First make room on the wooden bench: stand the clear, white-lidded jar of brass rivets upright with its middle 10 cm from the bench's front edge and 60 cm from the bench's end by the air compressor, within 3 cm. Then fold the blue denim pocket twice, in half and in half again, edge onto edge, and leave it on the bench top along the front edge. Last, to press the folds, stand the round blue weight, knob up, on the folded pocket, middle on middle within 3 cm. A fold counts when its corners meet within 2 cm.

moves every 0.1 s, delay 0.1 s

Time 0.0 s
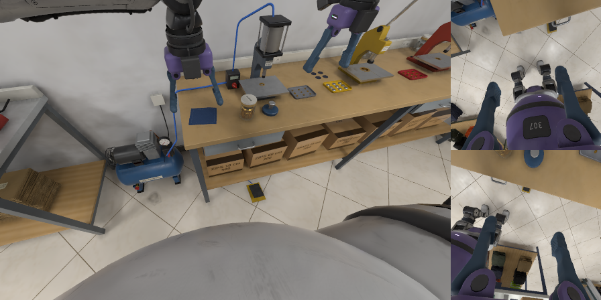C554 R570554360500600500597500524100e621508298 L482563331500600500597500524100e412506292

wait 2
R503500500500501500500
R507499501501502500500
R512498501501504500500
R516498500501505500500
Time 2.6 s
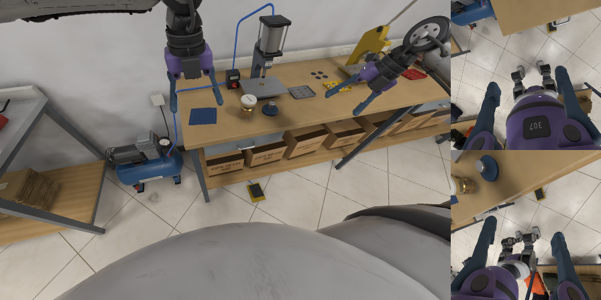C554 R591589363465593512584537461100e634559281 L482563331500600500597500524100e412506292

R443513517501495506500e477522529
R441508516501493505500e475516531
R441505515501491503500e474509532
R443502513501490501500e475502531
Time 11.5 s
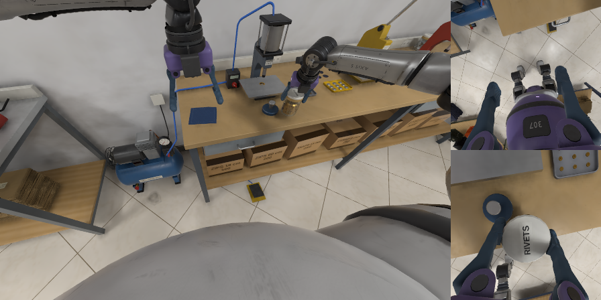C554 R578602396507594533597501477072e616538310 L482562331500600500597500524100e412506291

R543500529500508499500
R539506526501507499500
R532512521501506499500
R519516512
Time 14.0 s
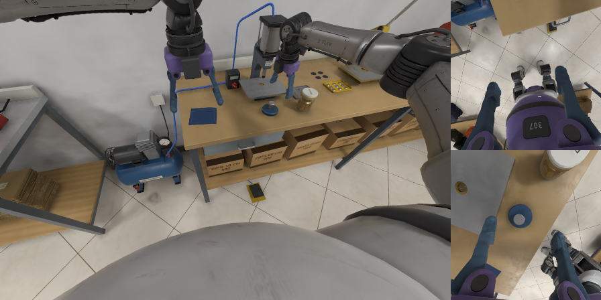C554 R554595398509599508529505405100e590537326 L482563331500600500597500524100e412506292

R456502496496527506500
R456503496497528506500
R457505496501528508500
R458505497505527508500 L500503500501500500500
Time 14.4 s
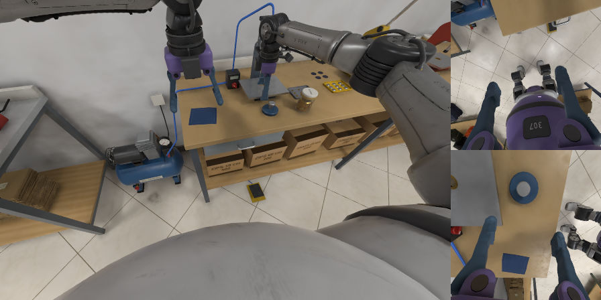C554 R533597397499600502482502402100e579540330 L482563331500600500597500524100e412506291

R458505498507526508500 L498516503504502501500
R457505498508526508500 L495531507509504501500
R457506498509527508500 L494543510512505502500
R458506499509527508500 L494549511514505502500
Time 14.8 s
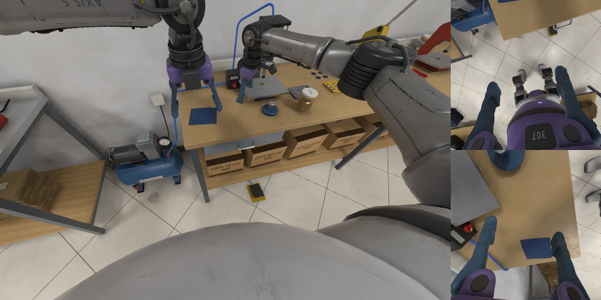C554 R516599396492599514448508415100e575542330 L481573333499600510598499520100e410510292

R459507499509526508500 L494551511515506502500
R459507498509526508500e481502502 L493552511515506502500e496515503
R458506498509526508500 L493551511515506502500
R459505498509527508500 L494550511515506502500
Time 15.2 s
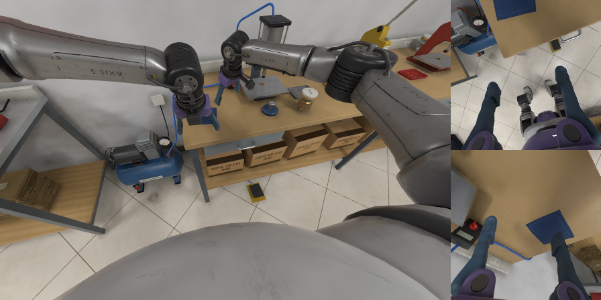C554 R498602396490595531418510443100e566543331 L478596338497595531599499511100e409518294

R459507498509527509500 L495544509513505501500
R460507498509526508500 L496535507510504501500
R463505498508524507500 L498519504506502501500
R468504498507521507500
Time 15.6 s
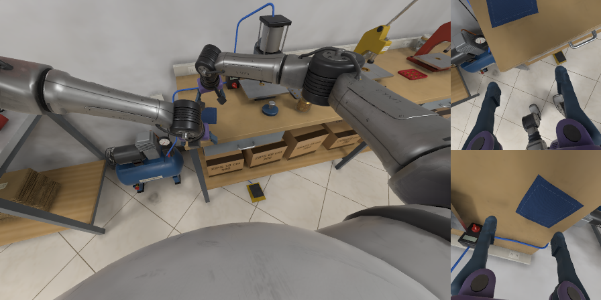C554 R478605395496588548401503485100e550546330 L476613342498588547600500504100e410526296

R481503499504513504500
hold
hold
hold
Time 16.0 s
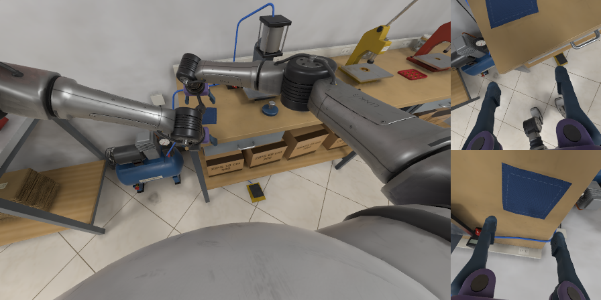C554 R473606395498586551400500497100e544547329 L476613342498588548600500504100e410526296

R500510504
R499522509 L499500500
R499531515500499500500
R498533518
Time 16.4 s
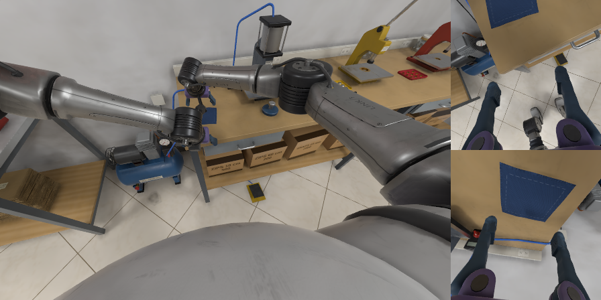C554 R473612398498586551400500496100e539551327 L476613342498588548600500504100e409526296

R499529518
R499522515
R499516509
R499512503
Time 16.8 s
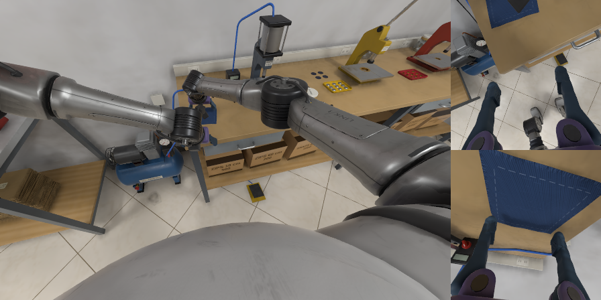C554 R473624405498586551400500496100e529557322 L476613342498588548600500504100e409526296

R500507500
hold
hold
R502504492494500500500 L500500501
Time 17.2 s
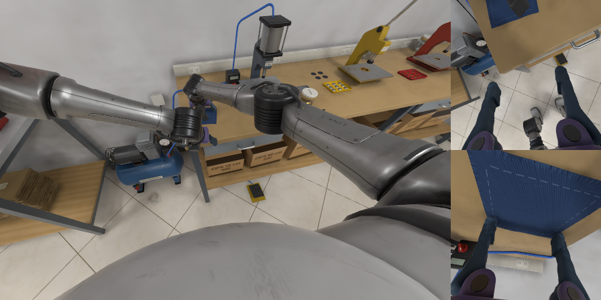C553 R472625405498586551400500495100e528558322 L476613342498588548600500504100e409526296

R504504483489500500500 L501499501500499500500
R506504480487500499500
R506504479486500499500
R505504479486500500500
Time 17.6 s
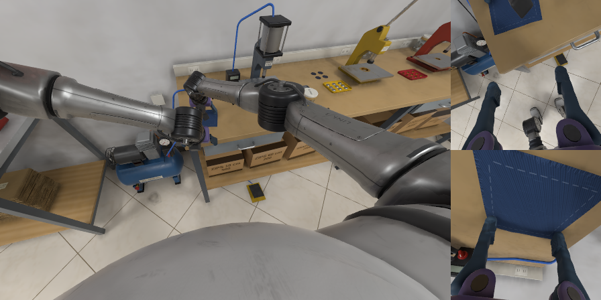C553 R474626397498593536400500495100e531557323 L476613342498588548600500505100e410526296

R506504479486500499500 L500501502
R506504479485500499500 L501505513
R505504479485500500500 L502511526
R505504479486500499500 L503516537
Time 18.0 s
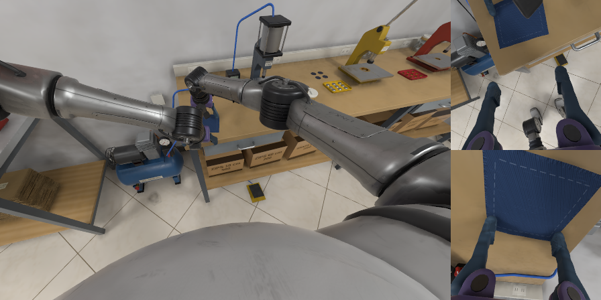C553 R476626390499598519400500495100e532557324 L476614346498588548600500505100e412528297

R505504480487500499500 L505518542
R503504486491500500500 L504517538
L503515530
L502514517
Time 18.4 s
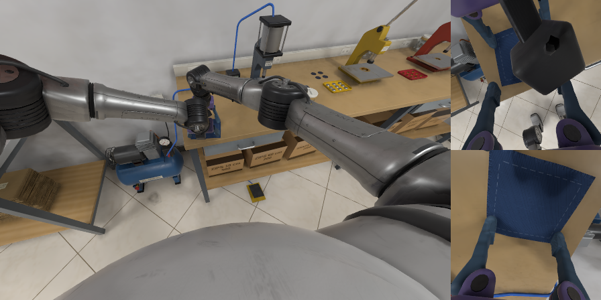C553 R477627383500600504400500495100e531557323 L478622362498588547600500505100e420537299

L501513507
L500508502
hold
hold
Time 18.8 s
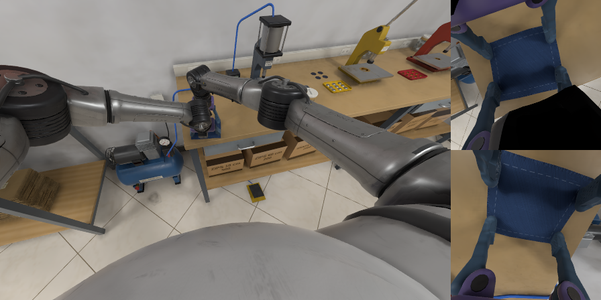C553 R478627383500600504400500495100e531557323 L478625366498588548600500505100e421539300

R500503500500500500488 L499503499500500500488
R499502500500500500490 L499502499500500500490
R499501500500500500490 L498502499500500500490
R499502500500500500490 L498501499499500500490
R499502500500500500490 L498502499499500500490
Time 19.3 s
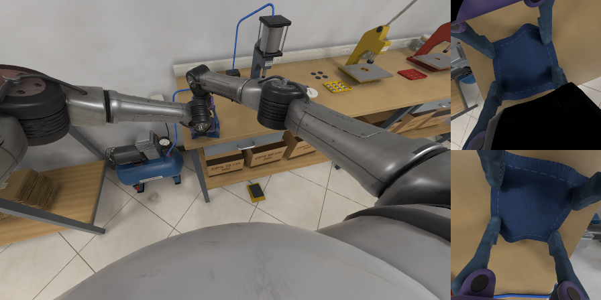C553 R477626383500600504400500495090e531556323 L478625366498587548600500505090e421539300

R499501500499500500490 L498501500500500500490
R499502499499500500490 L498502499500500500490
R498502499500500500490 L497502500500500500490
R499502500500500500490 L498502500499500500490
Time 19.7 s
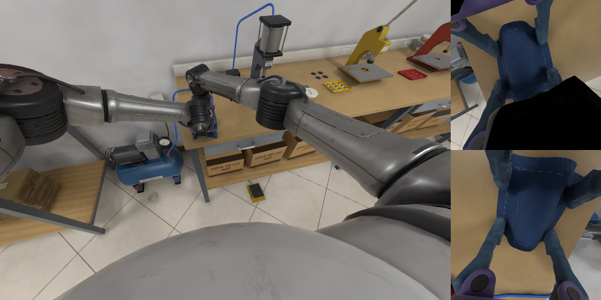C553 R477626383500600504400500495069e530556323 L477625365498587548600500505070e420538299

R498502500500500500490 L498502499499500500490
R498503500500500500490 L498503500500500500490
R498503500500500500490 L498503500500500500490
R499503500500500500490 L498503500499500500490
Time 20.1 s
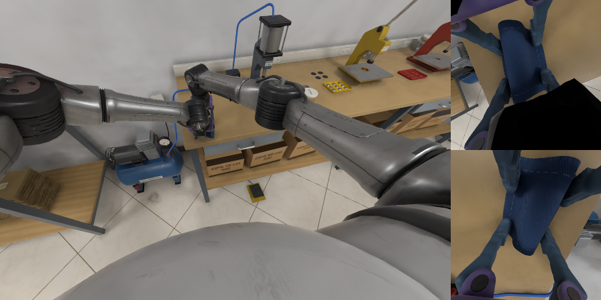C553 R476626383500600504400500495049e529556323 L477625365498587548600500504050e419538299

R499504500500500500490 L498504500499500500490
R499504500499500500490 L498504500500500500490
R499504500499500500490 L498504500500500500490
R498504500500500500490 L498504500500500500490
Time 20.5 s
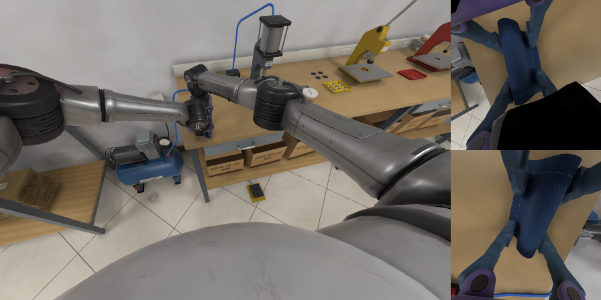C553 R475626383500600504400500495029e527556322 L476625366498588548600500504030e419538299

R498504500500500500490 L498503500499500500490
R499503499500500500490 L499503499499500500490
R500503499500500500490 L500503500500500500490
R501502500500500500495 L500502500500500500495
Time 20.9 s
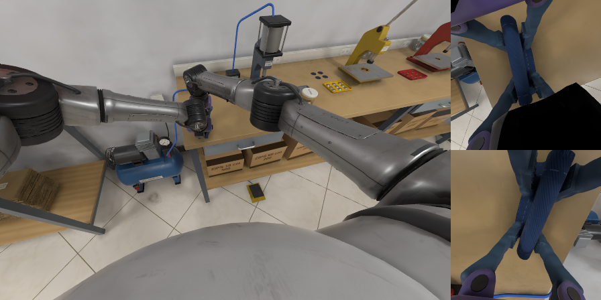C553 R475626383500600504400500495008e527556322 L476625366498588548600500504010e419538299

L500502499500500500495
hold
hold
R500498501 L500498500
